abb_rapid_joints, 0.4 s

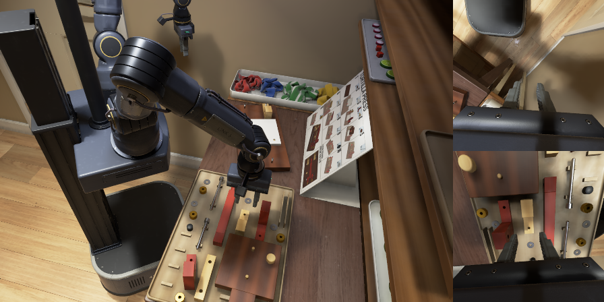R joints 84 23 47 114 -47 45 -62, 296 -464 861, 0 1 -100, -80 59 0, 41. L joints 0 11 -12 119 -23 48 3, 361 299 936, 0 -1 -100, 0 100 -1, 30. Torso joints 505. Base. Camera 1 -945 1601, 30 65 -70, 92 -39 3
T_ROB_R: MoveAbsJ [84.2,23.1,47.3,114.3,-46.8,45.5,-62.2], vmax, fine, tool0;
T_ROB_R: g_MoveTo 40.5;
T_ROB_L: MoveAbsJ [0.1,11.4,-12.0,118.7,-22.9,48.3,3.2], vmax, fine, tool0;
T_ROB_L: g_MoveTo 30.4;
Set_torso [505.0];
Set_base [0.0,0.0,0.0];

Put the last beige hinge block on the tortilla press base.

T_ROB_R: MoveAbsJ [86.6,27.6,42.3,112.5,-51.1,41.5,-64.4], vmax, fine, tool0;
T_ROB_L: MoveAbsJ [0.0,11.4,-12.0,118.7,-22.9,48.3,3.3], vmax, fine, tool0;
Set_base [0.1,0.0,0.0];
